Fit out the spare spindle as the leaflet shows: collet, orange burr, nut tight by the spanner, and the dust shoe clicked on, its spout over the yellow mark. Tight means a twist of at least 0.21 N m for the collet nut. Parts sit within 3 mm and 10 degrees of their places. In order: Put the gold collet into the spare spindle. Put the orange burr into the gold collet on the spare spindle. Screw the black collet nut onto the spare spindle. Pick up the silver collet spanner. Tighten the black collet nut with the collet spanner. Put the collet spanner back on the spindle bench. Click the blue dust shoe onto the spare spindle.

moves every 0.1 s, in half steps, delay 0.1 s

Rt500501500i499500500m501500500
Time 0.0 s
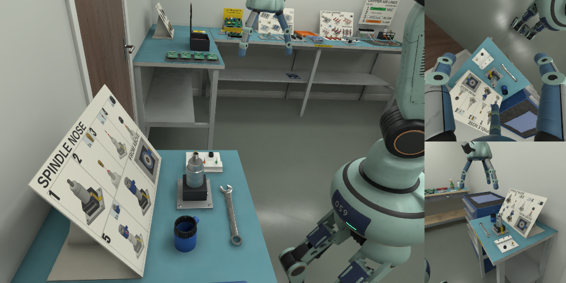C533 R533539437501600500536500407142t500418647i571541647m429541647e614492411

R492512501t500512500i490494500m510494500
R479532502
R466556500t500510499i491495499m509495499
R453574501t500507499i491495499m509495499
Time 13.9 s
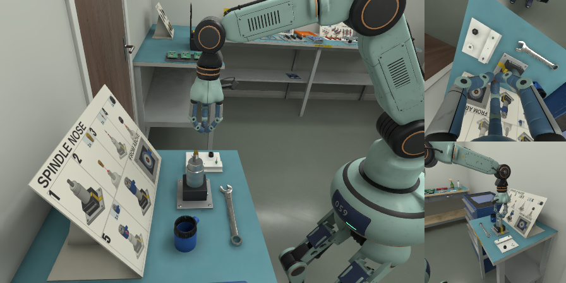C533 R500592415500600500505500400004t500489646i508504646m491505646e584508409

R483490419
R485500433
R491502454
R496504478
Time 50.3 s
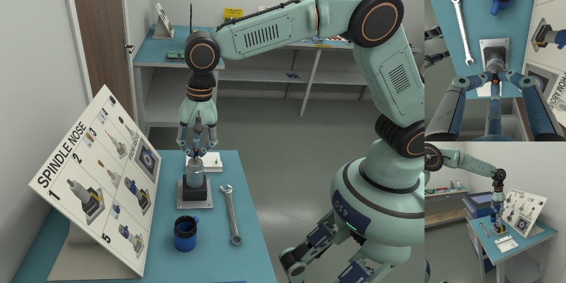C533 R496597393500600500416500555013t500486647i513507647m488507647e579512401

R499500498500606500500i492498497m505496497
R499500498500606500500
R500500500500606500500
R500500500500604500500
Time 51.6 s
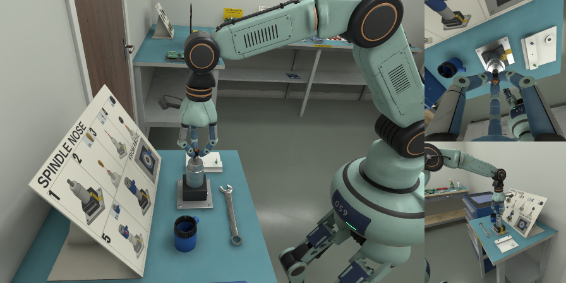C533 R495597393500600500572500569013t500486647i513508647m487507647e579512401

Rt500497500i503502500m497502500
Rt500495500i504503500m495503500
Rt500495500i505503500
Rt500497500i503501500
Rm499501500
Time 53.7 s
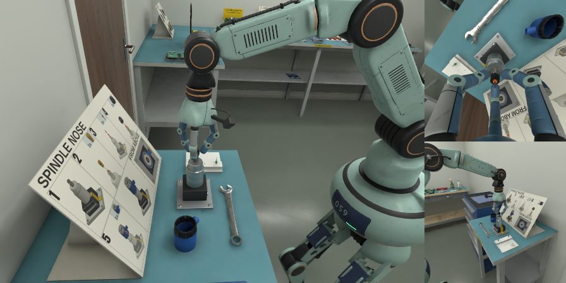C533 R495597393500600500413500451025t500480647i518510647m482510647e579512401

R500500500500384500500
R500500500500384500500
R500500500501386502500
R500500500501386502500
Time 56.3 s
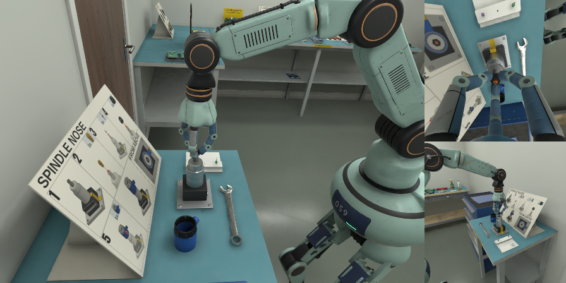C533 R495597393500600500571500430013t500486646i513507647m488508647e579512401

R500500500500606500500
R500500500500606500500
R500500500499606498500
R500500500499606498500
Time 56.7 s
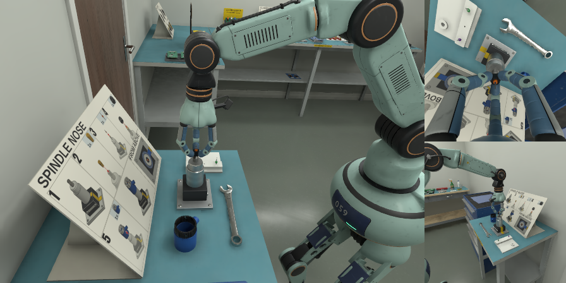C533 R495597393500600500498500400013t500486646i513507647m487507647e579512401

R500500500500606500500
R500500500500606500500
R500500500500606500500i492498497m505496498
R500500500498606501500
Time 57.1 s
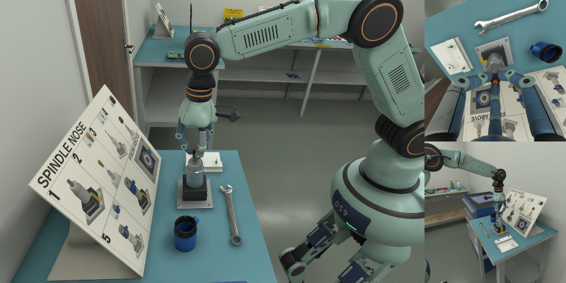C533 R495597393500600500426500433013t500486646i513507647m488507647e579513401

R500500500497604499500
R500500500499606498500
R500500500499606498500
R500500500500606500500
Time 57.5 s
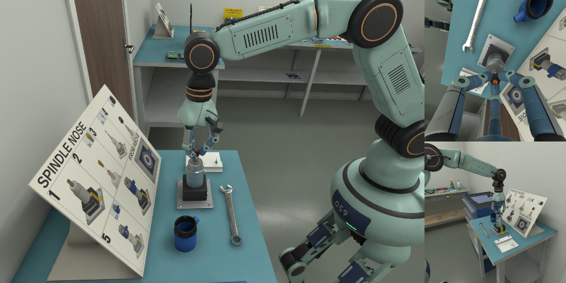C533 R496597393500600500400500508013t500486646i513507647m487507647e579513401

R500500500500606500500
R500500500500606500500
R500500500500606500500
R500500500500606500500
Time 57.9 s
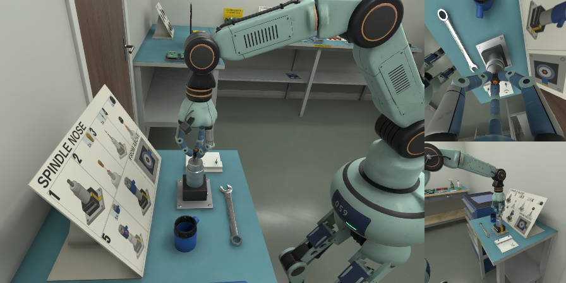C533 R495597393500600500437500577013t500486646i513507647m487507647e579512401

R500500500497606499500
R500500500497606499500
R500500500500604500500
R500500500500608500500
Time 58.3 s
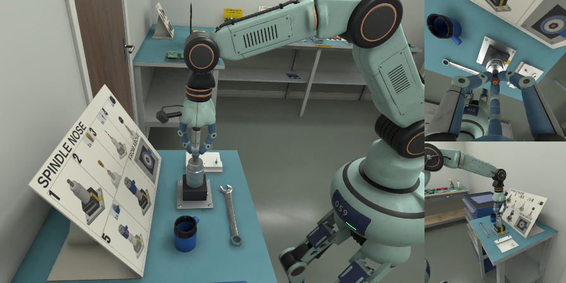C533 R495597393500600499513500599013t500486646i513507647m487507647e579513401

R500500500500606500500
R500500500500582500500
R500500500500538500500
hold
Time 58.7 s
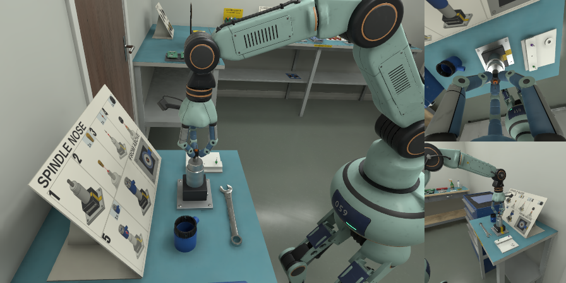C533 R495597393500600500571500570013t500486646i513507647m487507647e579512401

hold
Rt500503499i495498498m505497498
Rt500501499i498499499m502499499
Rt500499500i501501500m499501500
Rt500497500i503502500m497502500
Rt500495500i504503500m495503500
Rt500495500i505503500
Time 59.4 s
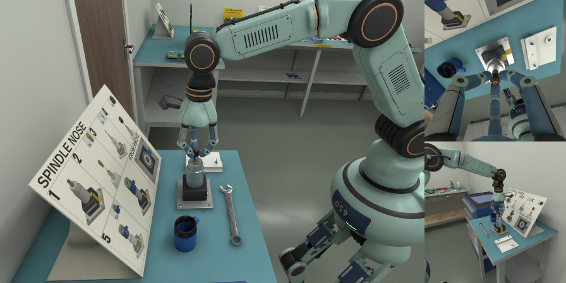C533 R495597393500600500572500570018t500483646i515508647m485508647e579512401

Rt500497500i503502499
hold
R500500500500492500500
R500500500500452500500m500500499
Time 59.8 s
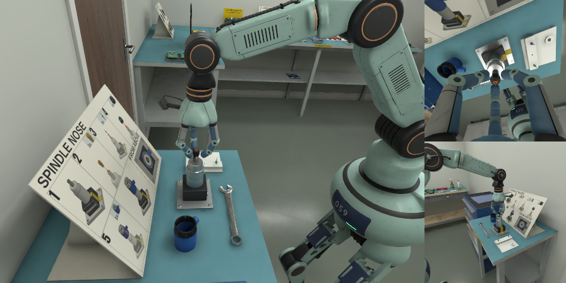C533 R495597393500600500571500570025t500479646i518510646m482510647e579512401

R500500500500410500500
R500500500500390500500
R500500500500386500500
R500500500501384502500
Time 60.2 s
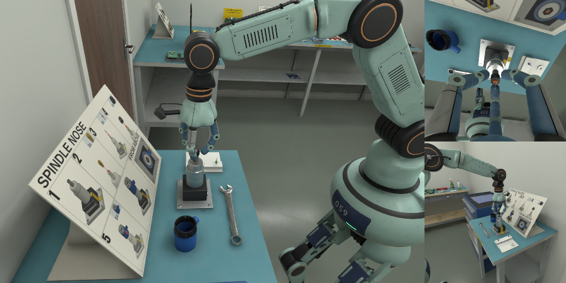C533 R495597393500600500523500597025t500479646i518511646m482510646e579513401

R500500500501386502500
R500500500500388500500
R500500500500386500500
R500500500501386502500
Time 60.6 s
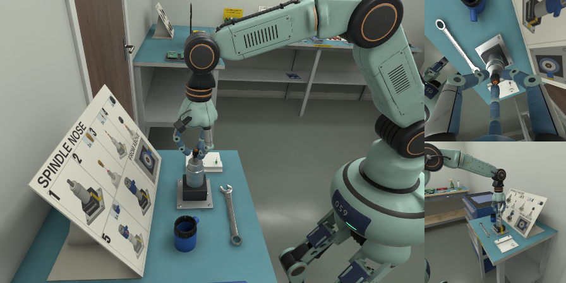C533 R495597393500600500431500573025t500479646i518511646m482510646e579513401

R500500500501386502500
R500500500500386500500
R498500501502384499500
R500500500501388502500
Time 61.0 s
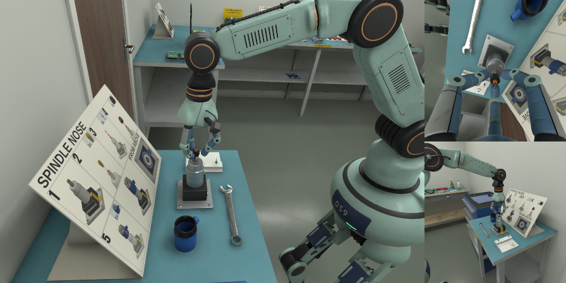C533 R495597393500600500400500494025t500479646i518511646m482510646e579512401

R500500500500386500500
R500500500500386500500
R500502500501388502500
R500500500501384502500
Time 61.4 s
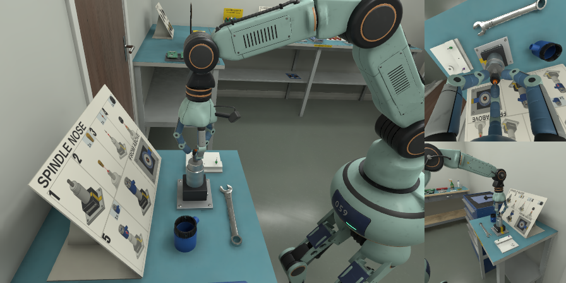C533 R495598393500600499440500420025t500479646i518511646m482510646e579513401

R500498500503384501500
R500500500503386501500
R500500500500386500500
R500500500500388500500
